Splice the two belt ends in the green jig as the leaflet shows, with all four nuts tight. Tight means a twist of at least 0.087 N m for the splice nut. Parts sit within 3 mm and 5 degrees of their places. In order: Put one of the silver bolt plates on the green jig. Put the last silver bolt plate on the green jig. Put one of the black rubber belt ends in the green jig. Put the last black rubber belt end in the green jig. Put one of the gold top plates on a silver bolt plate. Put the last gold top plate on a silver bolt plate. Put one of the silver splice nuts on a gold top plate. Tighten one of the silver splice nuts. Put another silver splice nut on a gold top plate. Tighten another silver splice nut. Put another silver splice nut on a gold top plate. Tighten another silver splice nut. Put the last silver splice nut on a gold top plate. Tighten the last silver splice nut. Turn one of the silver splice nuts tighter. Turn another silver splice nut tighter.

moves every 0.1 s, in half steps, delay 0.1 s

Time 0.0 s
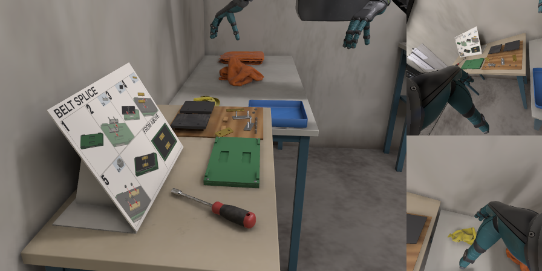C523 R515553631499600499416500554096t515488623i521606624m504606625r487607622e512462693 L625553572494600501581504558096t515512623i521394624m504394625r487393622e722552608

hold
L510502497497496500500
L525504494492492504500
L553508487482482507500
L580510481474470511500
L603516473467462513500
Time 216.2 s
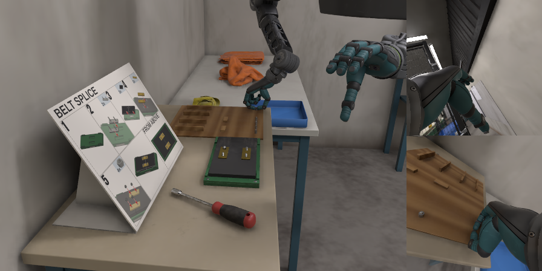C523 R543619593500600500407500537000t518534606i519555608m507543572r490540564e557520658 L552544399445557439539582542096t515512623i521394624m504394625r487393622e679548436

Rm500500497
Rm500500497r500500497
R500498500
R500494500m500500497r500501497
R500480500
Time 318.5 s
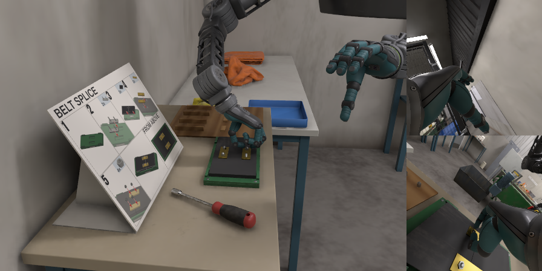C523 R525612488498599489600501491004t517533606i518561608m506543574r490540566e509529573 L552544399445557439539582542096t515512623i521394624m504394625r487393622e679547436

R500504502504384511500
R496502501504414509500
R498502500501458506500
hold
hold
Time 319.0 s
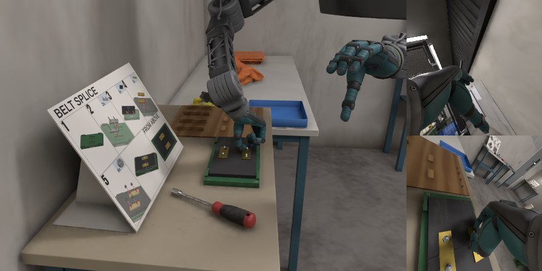C523 R525613488499599489576508564004t517533606i518561608m506543574r490540566e513526555 L552544399445557439539582542096t515512623i521394624m504394625r487393622e679548436

R500500500
Rt500504500i501495500
hold
R500502500500502500500t500504500i501495500
Rt500497500i500495500
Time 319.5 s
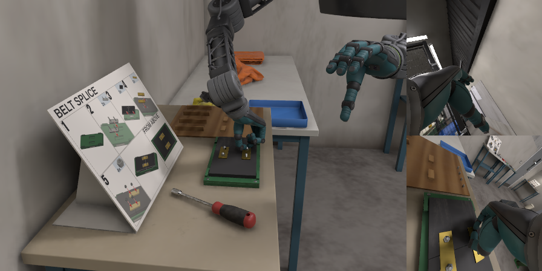C523 R525613488498599489576508564000t517536607i519557608m506543574r490540566e513526555 L552544399445557439539582542096t515512623i521394624m504394625r487393622e679548436

R500502500500504500500t500498499i500498499
R500502500500504500500t501502498i501496497m500500499r500501499
R500500500500506500500t501506497i501494496m500500497r500500497
R500500500500512498500t501507497i501493496
R500500500499528496500t501508497i502492496m500500497r500500497
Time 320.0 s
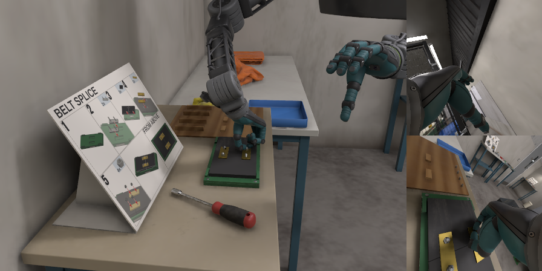C523 R525613488498599490579508561000t518535606i519556608m507543572r490540564e513526555 L552544399445557439539582542096t515512623i521394624m504394625r487393622e679548436

R500500498499564494500m500500497r500500497e488508543
R500500498500596492500m500500497
R498502500500614490500i500492495m500500497r500500497
R498502500498618488500e483516609
R498502500496618491500m500500497r500501497
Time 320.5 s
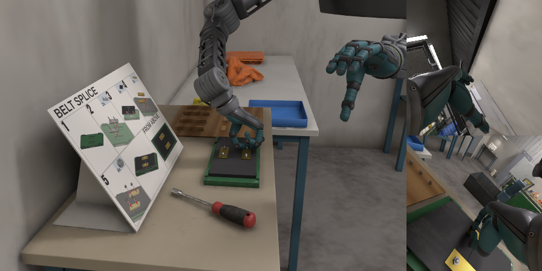C523 R525613488498600491600502497000t518535606i519556609m507544568r490540559e510529568 L552544399445557439539582542096t515512623i521394624m504394625r487393622e679547436

R498502500498614490500
R498502500498602490500m500500497e499498586
R498502502496590491500i502491495r500501499
R498502502496580493500
R500502502499572494500m500501499r500501499e507504545
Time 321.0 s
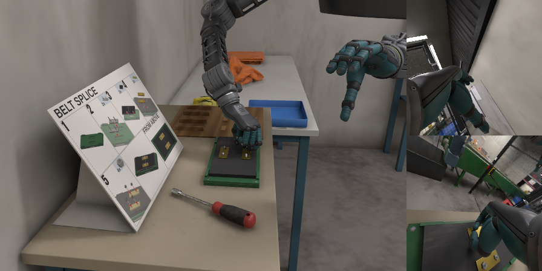C523 R524613488497600490560494421000t518536606i519556609m507544564r490542557e508529591 L552544399445557439539582542096t515512623i521394624m504394625r487393622e679547436

R500502502499568494500
R502502502497566495500
R504502501497568495500
R504502499499572494500
R502502500499578494500
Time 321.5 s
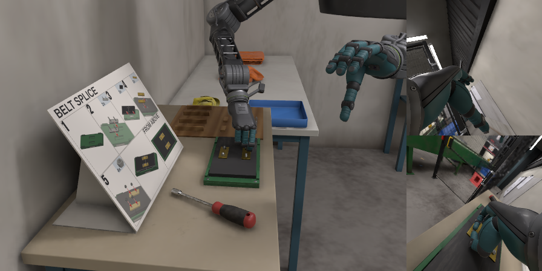C523 R523613488498600490505491401000t518536606i519556609m507545563r490542556e513535601 L552544399445557439539582542096t515512623i521394624m504394625r487393622e679547436

R502502500498590492500
R502502500498604492500
R502502500498614492500
R502502500498618492500
R502502502498620492500
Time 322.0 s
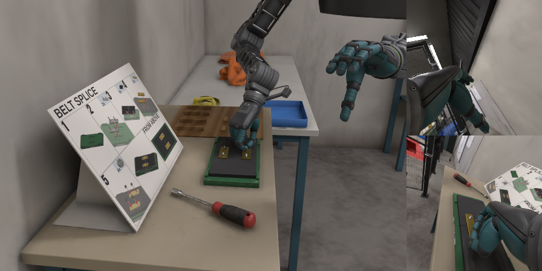C523 R523613489499600491428493431000t518535606i519556609m507545563r490542556e535555604 L552544399445557439539582542096t515512623i521394624m504394625r487393622e679547436

R502502502498620490500e598554409
R502502500500620490500
R502502500500616490500
R504502499503586493500
R504502499504542497500
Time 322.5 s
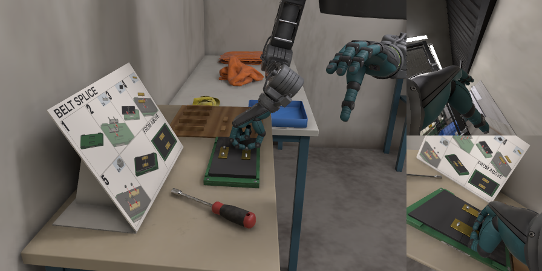C523 R524614491499600490401501516000t518535607i519555608m507545563r490542556e560568583 L552544399445557439539582542096t515512623i521394624m504394625r487393622e679548436

hold
hold
R502502498500500500500
hold
hold
R500500500
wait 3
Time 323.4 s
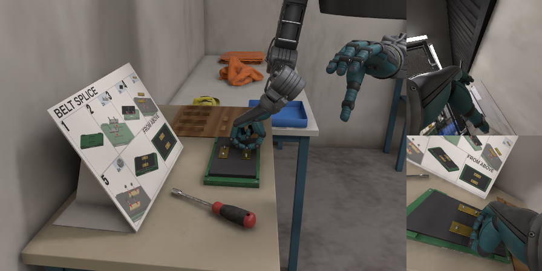C523 R524614491499600491406502534000t518535607i519555608m507545563r490542556e563568577 L552544399445557439539582542096t515512623i521394624m504394625r487393622e679548436

Rt501506497i501494497r500501500
R502500498t500502499i500498499r500501500
R502502498t500499500i500501500r500499500
Rt500496501i500503500r500499500
Rt500494501i500505500
Rt500494500i499509499m500499505r500499504
Rt500498499m500500506r500498506
Ri499504500m500500506r500499508
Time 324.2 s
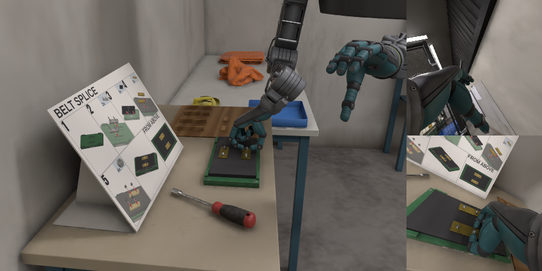C523 R524614490499600491406502534008t518530607i519561608m507544564r490542557e563568577 L552544399445557439539582542096t515512623i521394624m504394625r487393622e679548436

Ri499501500m500500506
R500498500r500500504
R500494500m500500503
R498484502500498500500
R495474505500496500500m500500501
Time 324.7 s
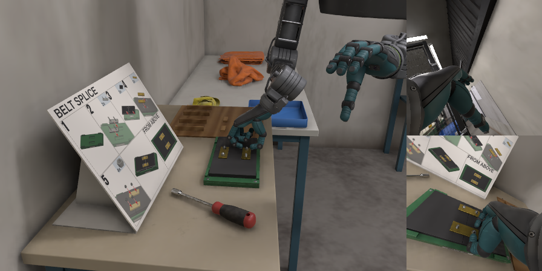C523 R524613490499600491406502534010t518530606i518565608m507544573r490540566e563568577 L552544399445557439539582542096t515512623i521394624m504394625r487393622e679548436

R483466516502486500500
R467466529502474500500
R444474548502458500500
R429484561504444499500e435478605
R418490570504436501500e426464619
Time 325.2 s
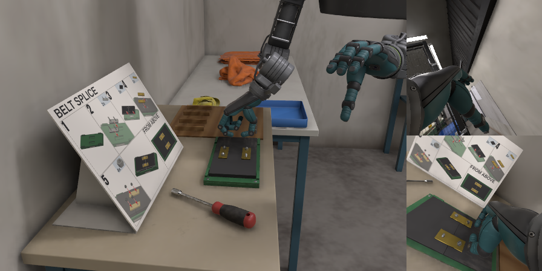C523 R516606497501600493401502512010t518530606i518565608m507544574r490540566e558567586 L552544399445557439539582542096t515512623i521394624m504394625r487393622e679548436

R415490572502434502500e427450623
R415494574502434502500e432438620
R415498574502432500500e433426611
R413500575502432500500e437416600
R413502575502434502500e440408588
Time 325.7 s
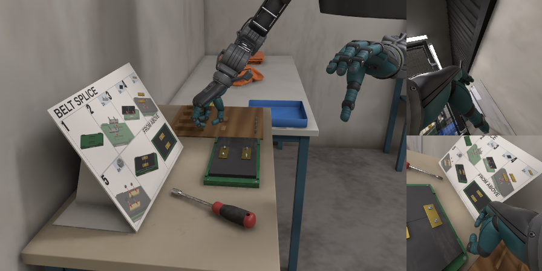C523 R494604515503600497411501455010t518530606i518565608m507544574r490540566e540554614 L552544399445557439539582542096t515512623i521394624m504394625r487393622e679547436

R413504575502434502500
R415508572500434502500
R420510567500440500500
R429512561498448500500e460436516
R434514556498452500500e468454502
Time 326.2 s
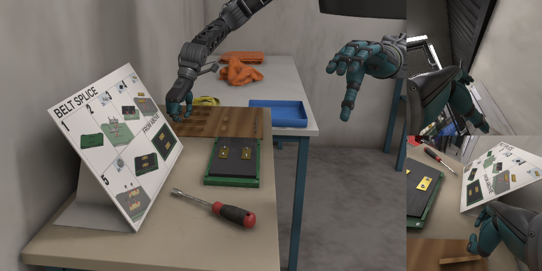C523 R475605531501600500444501417010t518530606i518565608m507544574r490540566e526533630 L552544399445557439539582542096t515512623i521394624m504394625r487393622e679548436

R435514554498454502500
R440512549498454502500
R454510536498462502500
R468506525498472502500
R484504513
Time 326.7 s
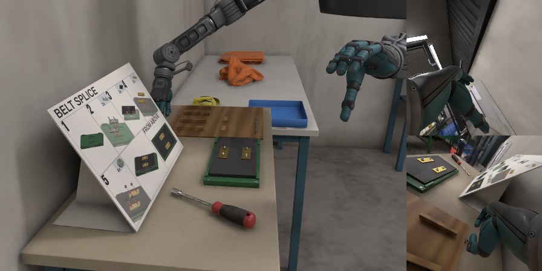C523 R459609545499600499481499402010t518530606i518565608m507544574r490540566e521527628 L552544399445557439539582542096t515512623i521394624m504394625r487393622e679547436

R495500505500494500500
hold
R500500500
hold
R500506500t500502499i500499499
R500516500t500504499i500496499m500500498r500500498
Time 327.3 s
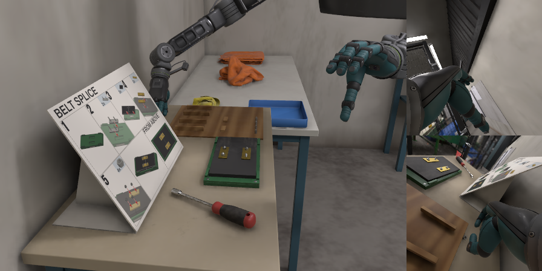C523 R458609546499600499486499401010t518530606i518565608m507544574r490540566e520528627 L552544399445557439539582542096t515512623i521394624m504394625r487393622e679547436

R500530502502498500500t500501500i500499500m499500500r499500500
R502544502t500503499i500497499m500500499r500500499
R502546500500498500500t500498501i500501501m500500501r500500501
R500540500t500501500i500498500
R498528500t500499501i500500501r500500501
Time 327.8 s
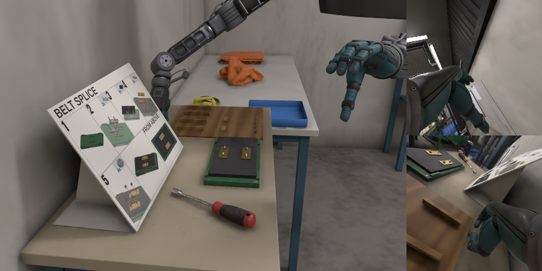C523 R458618546499600500487500401006t518532606i518563607m506544573r490540565e521532624 L552544399445557439539582542096t515512623i521394624m504394625r487393622e679547436

R498518500m500500501
R500510500
R500504500
hold
hold
Rt500505500i501495500
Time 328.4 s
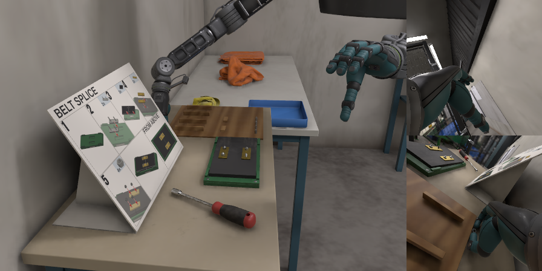C523 R458621546499600500487500401006t518532606i518562608m506543574r490540566e521535621 L552544399445557439539582542096t515512623i521394624m504394625r487393622e679547436

hold
R502500500i501495500
Ri500495500
Rt500498499i500499499
Rt500500498i500497498m500500498r500500498
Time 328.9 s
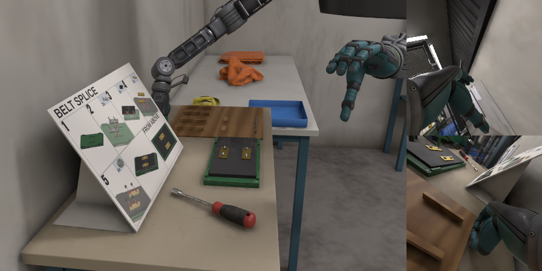C523 R458621546499600500487500401000t518536607i519557609m506543574r490540566e521535622 L552544399445557439539582542096t515512623i521394624m504394625r487393622e679547436

Rt500501498m500500497r500500497
Rt500503499i500497499m500500497
Ri501497499m500500497r500500497
Rm500500497r500500497
Rt501504499i501496498m500500497
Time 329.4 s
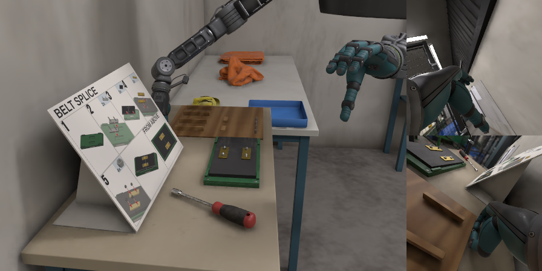C523 R458621546499600500487500401000t518535605i519556608m507544570r490540562e521535622 L552544399445557439539582542096t515512623i521394624m504394625r487393622e679547436

Rm500500497r500501498
Rm500500497r500501498
hold
Rm500501497r500501498
hold
R500500500
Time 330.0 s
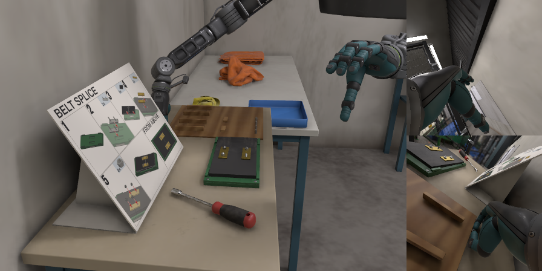C523 R458621546499600500487500401000t518535606i519556608m507544566r490541559e521535622 L552544399445557439539582542096t515512623i521394624m504394625r487393622e679547436

R500496500i500495498m500501498r500501498
R500488500
R500476500
R500464500i501497498m500499501
R500454500t500502499i501498499m500499502r500499502e492470522
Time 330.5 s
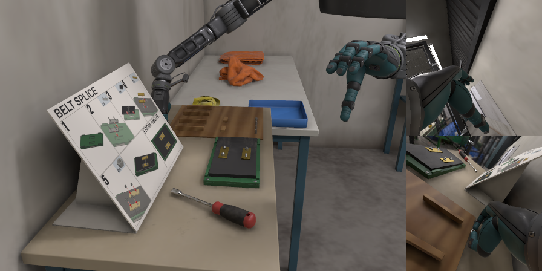C523 R458619546499600500487500401000t518535606i519555608m507545563r490543556e521533623 L552544399445557439539582542096t515512623i521394624m504394625r487393622e679547436

R500454500m500499504r500499503
R500462502i500498499r500499503
R502476502m500500503
hold
hold
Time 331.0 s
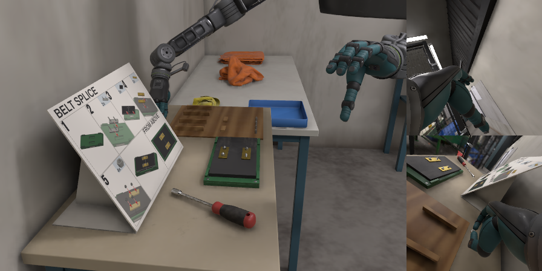C523 R458609546499600500487500401000t518535606i519556608m507544567r490542559e520528627 L552544399445557439539582542096t515512623i521394624m504394625r487393622e679547436

hold
hold
R494512499
R488526500
R484540501
R484546501
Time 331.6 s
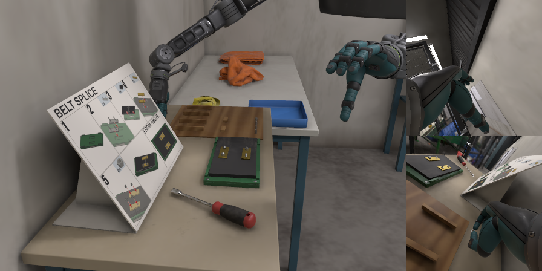C523 R457611546499600500487500401000t518535606i519556608m507544568r490542559e520529626 L552544399445557439539582542096t515512623i521394624m504394625r487393622e679548436

R488540500
R494530499
R498520500
R500514500
hold
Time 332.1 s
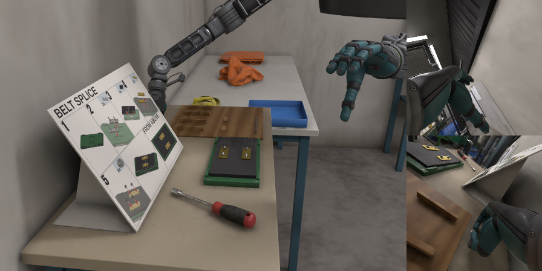C523 R455620546499600500487500401000t518535606i519556608m507544568r490542559e520534620 L552544399445557439539582542096t515512623i521394624m504394625r487393622e679548436

hold
hold
Ri500499499
Rt500499500i500499500
Rt500498500i500502500
Rt500495500i499505500
